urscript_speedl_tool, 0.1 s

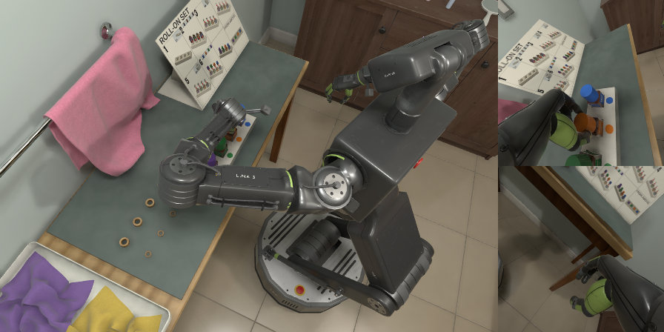R 435 1120 963, 0 100 0, -97 0 25, 33, tips 15 23 124, 23 71 125, 6 71 125, -10 41 66, -21 39 60. L -3 944 690, 0 100 0, 16 0 -99, 18, tips 15 -23 124, 15 -67 125, 7 -45 63, -10 -42 56, -22 -42 51. Base. Camera 1836, 5 87 49, 100 -6 0

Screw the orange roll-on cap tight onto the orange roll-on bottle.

speedl(in_tool([0.000, 0.000, 0.000, 0.00, 0.00, 0.00]), a=5) # right
rq_move(168) # right
set_thumb([0.000, 0.000, 0.000]) # right
set_index([0.000, 0.000, 0.000]) # right
set_middle([0.000, 0.000, 0.000]) # right
set_ring([0.000, 0.000, 0.000]) # right
set_little([0.000, 0.000, 0.000]) # right
speedl(in_tool([0.000, 0.004, 0.001, -0.01, -0.01, 0.71]), a=5) # left
rq_move(247) # left
set_thumb([0.000, 0.000, 0.000]) # left
set_index([0.000, 0.000, 0.000]) # left
set_middle([0.000, 0.000, 0.000]) # left
set_ring([0.000, 0.000, 0.000]) # left
set_little([0.000, 0.000, 0.000]) # left
set_base([0.000, 0.000, 0.00])
